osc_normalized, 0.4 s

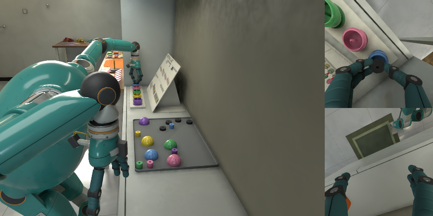R 250 -480 168, 0 0 -100, 36 93 0, 126, tips 0 -75 146, 12 74 147, -12 74 147. L 355 752 71, 1 0 -100, -67 75 -1, 22, tips 0 19 145, 12 -20 146, -12 -21 146. Base. Camera 301 -908 543, 14 91 -38, 99 -14 2

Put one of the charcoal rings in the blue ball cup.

[0.000, 0.000, 0.000, 0.000, 0.000, 0.000, -1.00, 0.000, 0.000, 0.000, 0.000, 0.000, 0.000, 0.000, 0.000, 0.000, 0.000, -0.006, -0.032, 0.000, 0.000, 0.000, 0.88, 0.000, 0.000, 0.000, 0.000, 0.000, 0.000, 0.000, 0.000, 0.000, 0.000, 0.000, 0.000]
